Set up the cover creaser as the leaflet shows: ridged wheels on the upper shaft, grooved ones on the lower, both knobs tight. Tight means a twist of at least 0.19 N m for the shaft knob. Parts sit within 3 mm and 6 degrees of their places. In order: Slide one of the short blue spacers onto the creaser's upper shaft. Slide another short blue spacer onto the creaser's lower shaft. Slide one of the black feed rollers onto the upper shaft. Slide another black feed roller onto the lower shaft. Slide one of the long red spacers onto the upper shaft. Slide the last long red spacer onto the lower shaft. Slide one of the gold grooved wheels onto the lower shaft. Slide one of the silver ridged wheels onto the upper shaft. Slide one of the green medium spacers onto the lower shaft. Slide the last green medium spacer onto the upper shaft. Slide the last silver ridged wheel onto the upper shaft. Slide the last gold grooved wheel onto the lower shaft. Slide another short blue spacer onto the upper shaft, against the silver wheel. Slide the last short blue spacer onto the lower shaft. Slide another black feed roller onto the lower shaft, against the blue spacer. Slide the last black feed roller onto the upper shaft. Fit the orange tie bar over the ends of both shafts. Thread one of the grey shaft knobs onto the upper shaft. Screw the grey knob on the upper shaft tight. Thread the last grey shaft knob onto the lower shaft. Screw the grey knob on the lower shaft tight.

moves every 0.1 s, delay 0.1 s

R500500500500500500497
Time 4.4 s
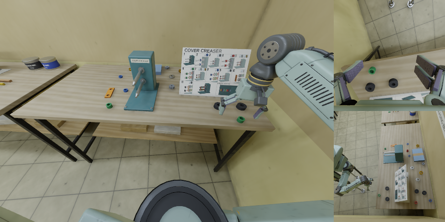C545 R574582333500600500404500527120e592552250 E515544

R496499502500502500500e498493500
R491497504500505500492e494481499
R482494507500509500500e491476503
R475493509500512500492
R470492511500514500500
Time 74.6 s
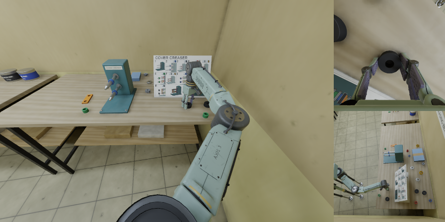C540 R537613407500600500419500442052e553567319 E488540

hold
R500491500500497500500
R501480500500493500500
R500467499500488500500
R497462498500485500500e493479501
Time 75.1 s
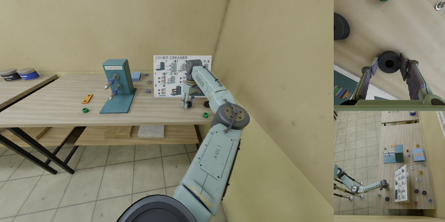C540 R538608407500600500423500437052e552564320 E488540

R491469497501484497500
R485481495502484495500
R482491493502484494500
R481493492502484495500
R481494491502484495500
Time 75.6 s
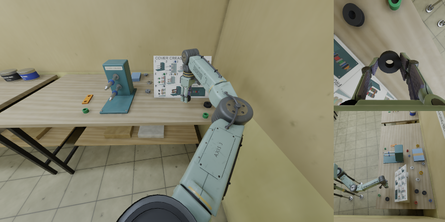C540 R531597404507600503444507417052e552558318 E488540

R480495491502484495500e504493494
R479495491502484494500
R479494492502484494500
R480493492503484495500
R480494492502484495500
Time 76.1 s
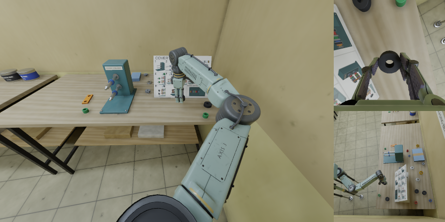C540 R521594400515598511471515405052e554555316 E488540

R480494492502484495500
R478495492502484495500e498492497
R479495492502484495500
R479494492502484494500
R479493492503484494500
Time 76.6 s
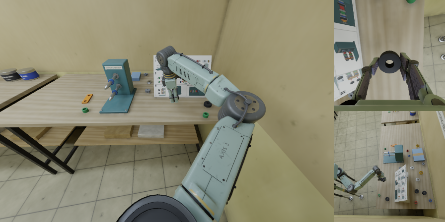C540 R510590396520596520501520402052e553550315 E488540

R480494492503484495500
R481495492502484495500
R480495492502484495500
R478495491503484494500e497491499
R477494492504485493500
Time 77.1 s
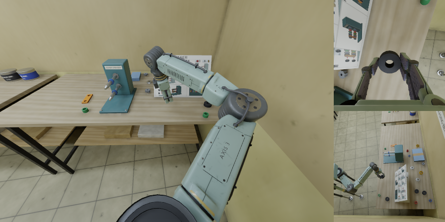C540 R499587391522592532534524409052e552548314 E488540

R476494492506487492500
R475495492508489492500
R475495493510490491500
R475494493510490491500
R474494494510489491500e489494505
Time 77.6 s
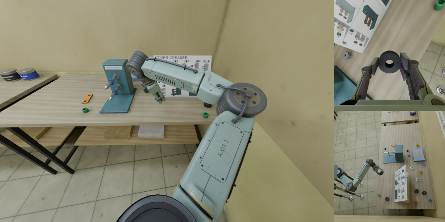C540 R487585388527583548554528420052e548543315 E488540

R474494494510490491500e489501509
R474494494511490491500
R473494494511490491500
R473494494511490490500
R473494493510490490500e483498509
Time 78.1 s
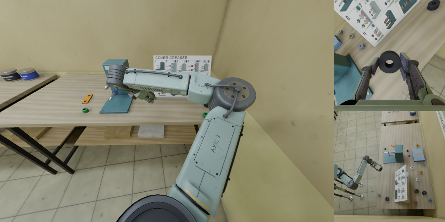C540 R472582384529566569573531439052e542541318 E488540

R473495493510490491500e485505512
R474495492510490491500
R474495492511490491500
R473495492511489490500
R473495494510489491500e483500508
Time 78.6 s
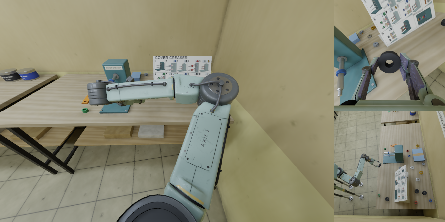C540 R460579381525549584586528457052e533540322 E488540

R474495494510490491500e483507510
R473496494510490491500
R472496493511490491500e480497506
R469495494511490491500e479504510
R467497496510490491500e477509512
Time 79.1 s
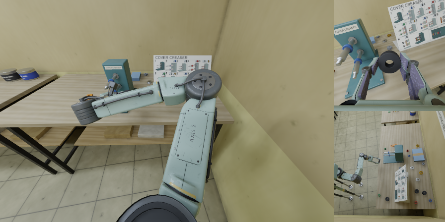C540 R444576377514526595597517481052e523541327 E488540

R462499500511491491500
R457498501512491491500e466506511
R453496502512491492500e465511511
R454496503511491492500
R462497503509493494500
